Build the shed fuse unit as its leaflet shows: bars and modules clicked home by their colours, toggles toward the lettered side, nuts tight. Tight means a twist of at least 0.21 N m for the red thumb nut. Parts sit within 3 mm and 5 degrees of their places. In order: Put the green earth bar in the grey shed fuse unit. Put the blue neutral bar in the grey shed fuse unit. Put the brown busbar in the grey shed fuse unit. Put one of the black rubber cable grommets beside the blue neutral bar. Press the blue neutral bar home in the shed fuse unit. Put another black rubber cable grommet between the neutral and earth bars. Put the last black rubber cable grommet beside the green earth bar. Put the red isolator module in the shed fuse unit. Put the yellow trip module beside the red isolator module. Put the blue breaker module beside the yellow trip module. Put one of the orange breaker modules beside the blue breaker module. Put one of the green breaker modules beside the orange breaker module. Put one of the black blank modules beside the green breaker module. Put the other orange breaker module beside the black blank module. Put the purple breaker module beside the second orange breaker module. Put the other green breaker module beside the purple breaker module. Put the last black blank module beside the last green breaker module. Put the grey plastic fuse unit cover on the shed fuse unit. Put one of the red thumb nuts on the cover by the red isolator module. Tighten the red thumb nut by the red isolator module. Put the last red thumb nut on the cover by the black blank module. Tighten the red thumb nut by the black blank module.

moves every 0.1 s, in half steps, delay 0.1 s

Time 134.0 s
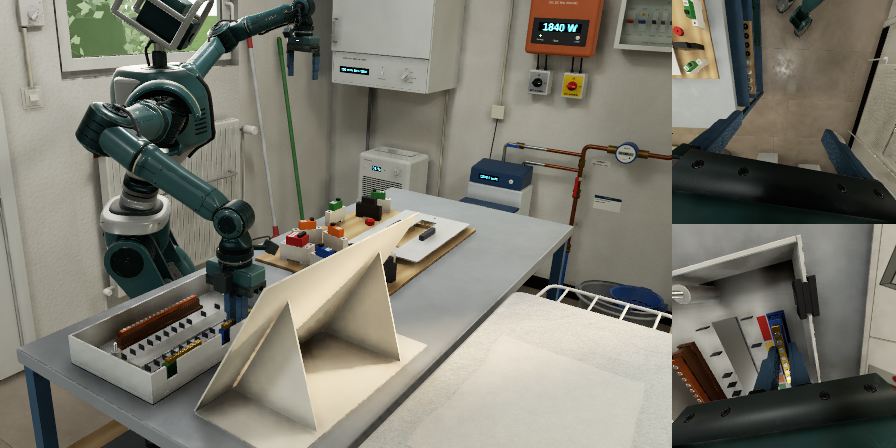C520 R457652519500600501584501445014e395562540 L476563776498600499430499571110e407535793

hold
hold
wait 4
R500496500500500500490
R500494500
R500488500
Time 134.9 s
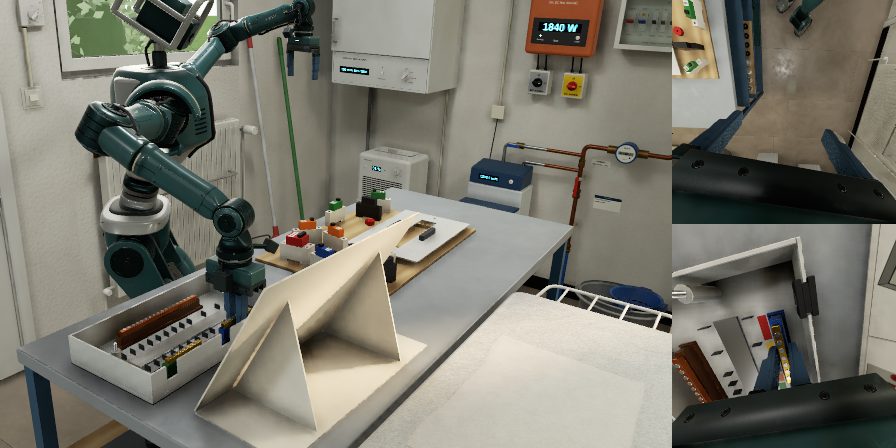C520 R457651519500600501584501445013e395562540 L476563776498600499430499571110e407535793

R500484500
R500482500
R500482500e492504501
R500486500
R500492500
